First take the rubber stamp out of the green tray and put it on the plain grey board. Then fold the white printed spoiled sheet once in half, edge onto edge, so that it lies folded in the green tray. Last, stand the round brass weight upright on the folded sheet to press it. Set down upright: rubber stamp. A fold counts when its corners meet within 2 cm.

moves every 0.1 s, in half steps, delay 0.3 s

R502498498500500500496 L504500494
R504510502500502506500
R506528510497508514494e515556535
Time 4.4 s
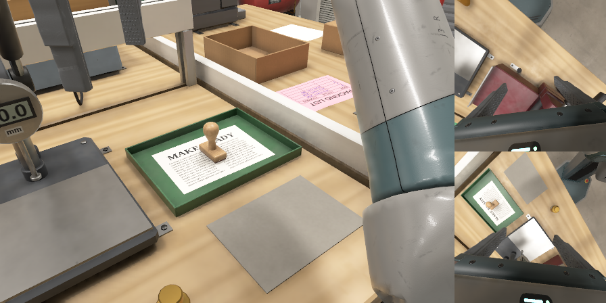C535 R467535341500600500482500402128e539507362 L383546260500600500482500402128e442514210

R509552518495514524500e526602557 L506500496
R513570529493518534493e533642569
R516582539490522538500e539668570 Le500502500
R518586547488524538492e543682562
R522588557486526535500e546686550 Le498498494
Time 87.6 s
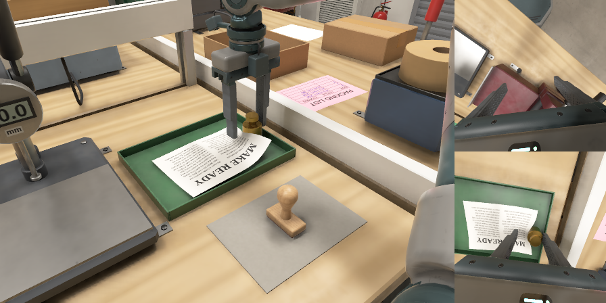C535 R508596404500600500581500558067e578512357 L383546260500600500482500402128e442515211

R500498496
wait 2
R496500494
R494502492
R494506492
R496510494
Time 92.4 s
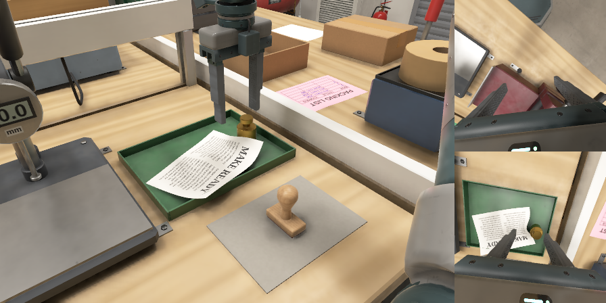C535 R503584400500600500580500560076e575508356 L383546261500600500482500402128e442515211

R428512453498478502500
R424534451498478502500
R422562449498478502500
R436584457500482502500
R457588470500486502500
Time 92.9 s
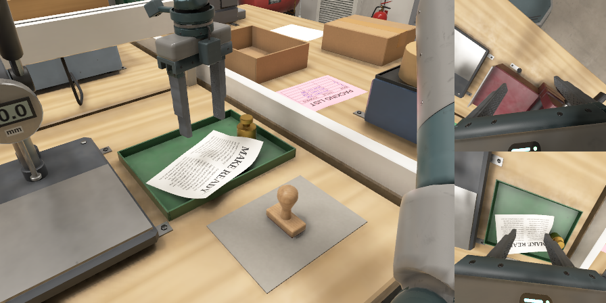C535 R486585390501600500569499573076e565508359 L383546261500600500482500402128e442515211

R479572483
R494550492
R498530494
R500520498
R494510504500508500500
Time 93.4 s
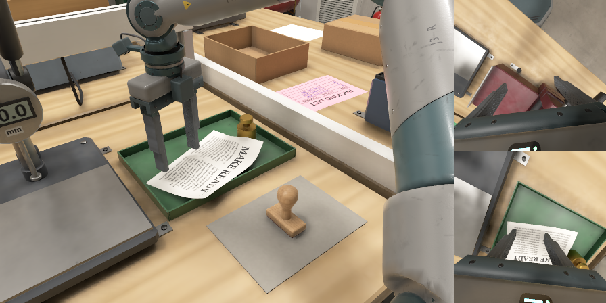C535 R474599383501600500560500580076e555513364 L383546261500600500482500402128e442515211

R487506511500518500497
R479502519500524500509
R477500523500528502500
R475500523500530502500
R475500525500530502500
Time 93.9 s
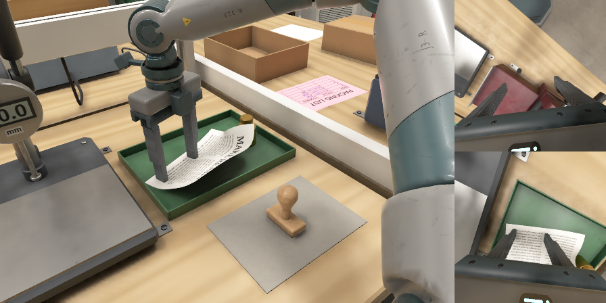C535 R473603383500600499562500578072e554515366 L383546260500600500482500402128e442515211

R475500523500530500500
R477498523500528500500
R483484515
R496466510502512502497
R514436503
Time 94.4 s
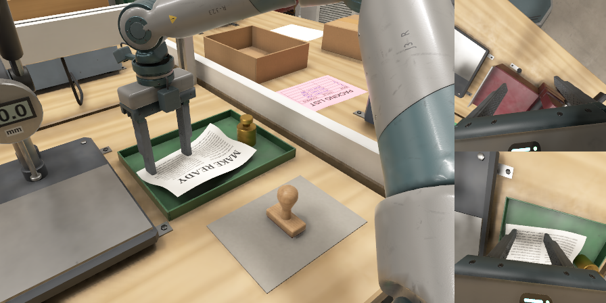C535 R468603388500600499576500565075e548514366 L383546260500600500482500402128e442515211

R536414502
R562402505
R584404510500500500496
R603420518
R617438525500500498496
